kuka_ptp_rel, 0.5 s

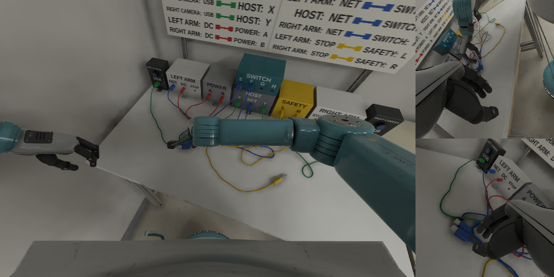R joints 68 12 -90 98 26 -77 88, 458 53 47, -1 12 -99, 99 11 0, 18, tips 15 31 124, 24 64 125, 7 64 125. L joints 65 99 -74 128 113 -48 -49, 317 332 152, 0 0 -100, -42 91 0, 28, tips 15 -25 124, 24 -68 126, 7 -68 125. Torso joints 352. Base. Head 0 55. Camera 125 0 547, 57 0 -82, 0 -100 0

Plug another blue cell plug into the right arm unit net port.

R: PTP_REL {A1 -2.65, A2 -0.13, A3 -1.20, A4 -2.96, A5 -2.83, A6 3.12, A7 0.20}
R: GRIP(10.0)
R: SET_thumb({thumb_x 0.7, thumb_y 5.3, thumb_z -0.6})
R: SET_index({index_x 0.5, index_y -6.5, index_z -0.2})
R: SET_middle({middle_x 0.0, middle_y -6.9, middle_z -0.4})
L: PTP_REL {A1 0.00, A2 -0.06, A3 0.02, A4 -0.01, A5 -0.05, A6 -0.02, A7 0.08}
L: GRIP(28.8)
